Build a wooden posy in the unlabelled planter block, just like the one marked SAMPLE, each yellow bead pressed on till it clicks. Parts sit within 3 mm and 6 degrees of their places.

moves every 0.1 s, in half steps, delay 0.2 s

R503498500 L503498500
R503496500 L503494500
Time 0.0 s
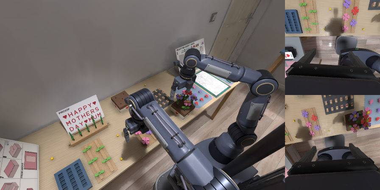C546 R560642390500600500585500553110e634597368 L506648331500600500585500553110e552601269

R503486500e500488500 L503486500e500488500
R503474500e500472500 L503474500e500472500
R501460498e500458500 L503460500e501458498
R502450497e500454500 L502450497e500454500
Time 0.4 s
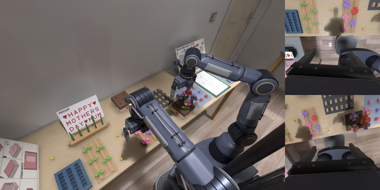C546 R560641390500600500585500553110e634596368 L506646331500600500585500552110e552600269

R504442498e498456499 L502442497e500454500
R503446500e500456500 L503446500e499456502
R503452500e500456500 L503452500e499456502
R503458500e500456500 L503456500e500456500
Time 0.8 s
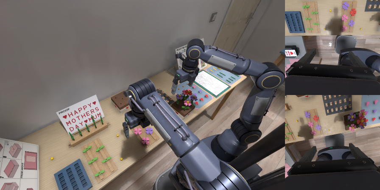C546 R560630390500600500585500553110e634587368 L505636331500600500585500553110e552591269

R503454500e500454500 L503454500e500456500
R503456500e500456500 L503454500e500456500
R503454500e500456500 L503456500e500456500
R504456498e500456500 L503456500e500456500
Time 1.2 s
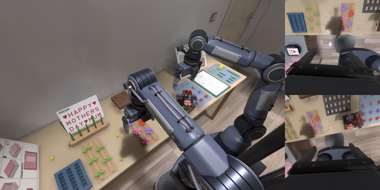C546 R560621390500600500585500553110e634578368 L506627331500600500585500553110e551582269

R504458498e502456501 L503458500e500458500
R503456500e500456500 L503454500e500456500
R503454500e500456500 L504454498e500456500
R501456498e500456500 L504456498e501456498
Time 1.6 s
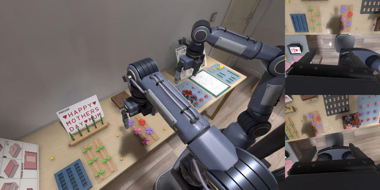C546 R560612390500600500585500553110e634569368 L505618331500600500585500553110e551573269

R504458498e501454498 L503458500e501456498
R503464500e503454500 L503464500e501456498
R503474500e503466500 L503474500e501466498
hold
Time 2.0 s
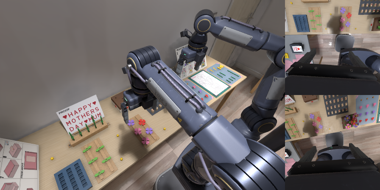C546 R560603390500600500585500553110e634560368 L505609331500600500585500552110e551564269

hold
hold
hold
R504498498
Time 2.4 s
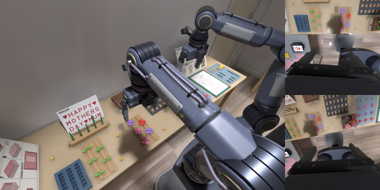C546 R560601390500600500585500553110e634556368 L506607331500600500585500553110e552560269

B500501499
B504508492
B510520480
B517534466
B522544455
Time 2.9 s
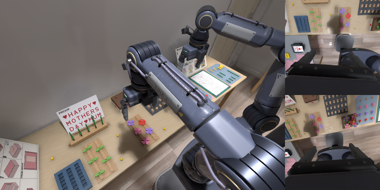C546 R560601391500600500586500551110e634556368 L505606333500600500586500551110e550560270

B526551448
L498500499 B526552447
B525549451
B520540460
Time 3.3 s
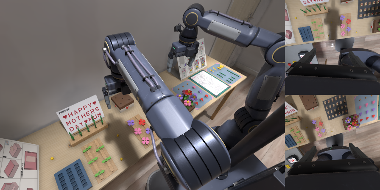C546 R549601396500600500592500540110e621556364 L487607346500600500592500540110e527560276

B513527473
B505511488
hold
hold
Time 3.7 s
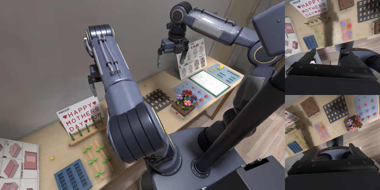C546 R541602401501600500595500531110e609556362 L474607357501600500595500530110e505560285

hold
hold
hold
hold
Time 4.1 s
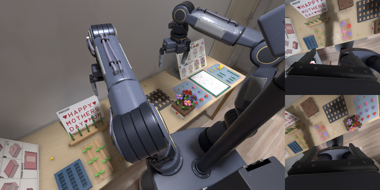C546 R542601401500600500595500530110e609556362 L475607357500600500595500530110e504560286

hold
R525494507 L499504502500508500460
R549490518 L491518508500514500460
R578492533 L481546521500518500460
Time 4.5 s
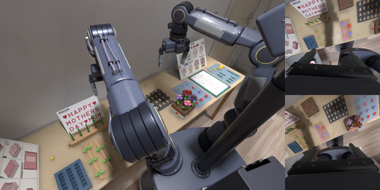C546 R542601401500600500595500530110e608556362 L474607357500600500595500530110e504560286

R599496542 L470574532500520500500
R611500546 L465592536502520501460
R613500547 L463596537502518501460
R613500547 L463596535502518501460
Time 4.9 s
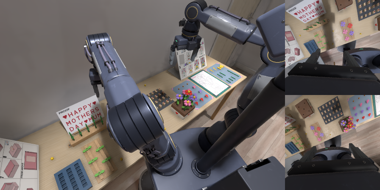C546 R558600408500600500595500531110e618555362 L469618362501600499599499517073e502559290

R610500545 L463594535502520501460
R610502545 L462594536502522501460
R610502545 L462594536502522501472
R607502542 L462596536502522501500
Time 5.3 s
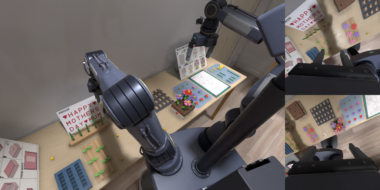C546 R578601417500600500595500531110e631555360 L462636369501600500600499505052e498558302

R597500538 L463596535502522501500
R574500529 L462594536502522501500
R551500519 L462596536502522501500
R524500508 L462596536502518501500
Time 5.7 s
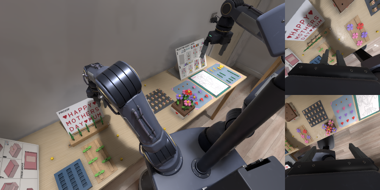C546 R600601426500600500595500531110e638556359 L454656377501600500599499490024e490560318

L463596535502518501500
L467590533502520501500
L475580526502520501500
L485560516502516501500
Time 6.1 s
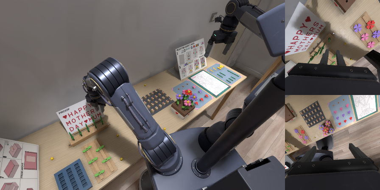C546 R606601429500600500595500530110e639556359 L446678385501600499597499474024e481568334

L494540505502510501500
L500518500502506501500
L501508498
hold
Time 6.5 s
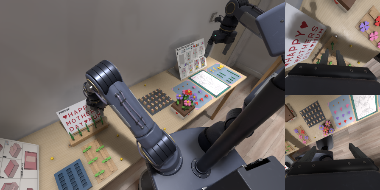C546 R606601429500600500595500531110e639556359 L443690388500600500593500464024e475576342

L501500498
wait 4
R504498495 L502496497
hold
hold
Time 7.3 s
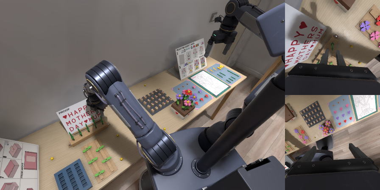C546 R606601429500600500595500530110e639556359 L443691388500600500593500464024e474576342

hold
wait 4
L503514500
L502530501
L500542500
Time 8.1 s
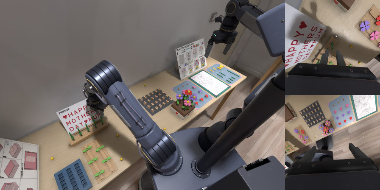C546 R606601428500600500595500530110e640556359 L443690388500600500593500464024e474576342

L500540500499500502500
L501534498
L501526498
L501516498
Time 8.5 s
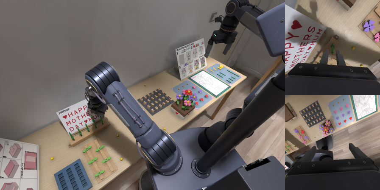C546 R606601428500600500595500530110e640556359 L443699388500600499593500464024e472580346

L501508498
hold
hold
hold
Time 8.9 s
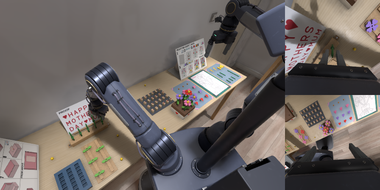C546 R606601428500600500595500530110e640556359 L443702388500600499593500464024e471582348

L501498498500500500476
hold
hold
hold
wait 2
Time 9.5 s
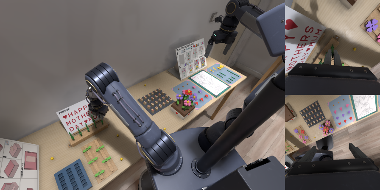C546 R606601428500600500595500530110e640556359 L443702388500600499593500464007e471582348

L501486498
L501464498
L507440511
L515426529
L527432554
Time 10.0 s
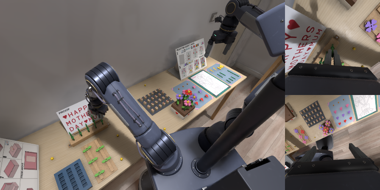C546 R606601428500600500595500530110e640556359 L443699388500600499593500464007e472581347

L537448579
L543468594
L545478598
L545482601
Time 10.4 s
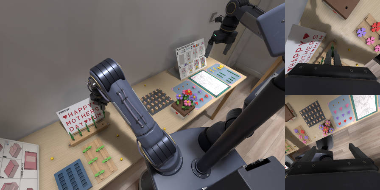C546 R606601428500600500595500530110e640556359 L447686399499600499593500464007e477576347

L547482602
L547484600
L547484600
L545486598
